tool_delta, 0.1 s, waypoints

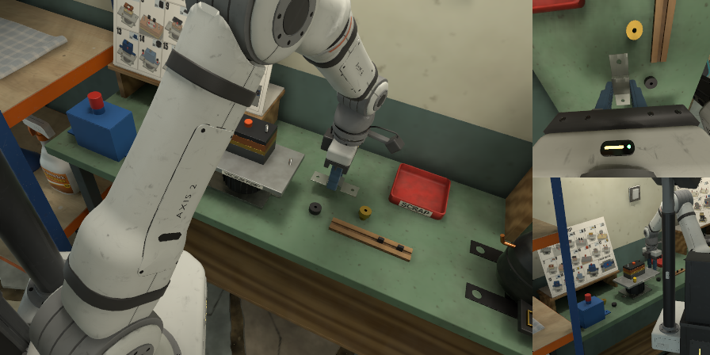R 194 592 569, 0 100 0, -42 0 -91, 29. Base. Camera 648, 5 72 69, 100 -8 0

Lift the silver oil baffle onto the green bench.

R499501530500500500491 B500500501
